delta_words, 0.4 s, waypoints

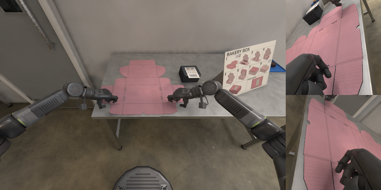R 198 566 405, -11 99 4, -90 -12 41, 26, tips 16 18 106, 16 75 108, 6 44 74, -10 40 66, -21 39 60. L -198 566 400, 11 99 5, -89 12 -43, 26, tips 17 -18 107, 16 -75 108, 6 -44 74, -10 -40 66, -22 -39 60. Base. Head 0 48. Camera 1396, 0 76 65, 100 0 0

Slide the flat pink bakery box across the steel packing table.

R down 4 tipaway 0 open 1t499500500i500499500m500500500r500501500l501500500 L right 1 down 3 away 1 tipaway 0 open 1t500500500i500500500m500500500r500500500l500500500 B500500500 E499499
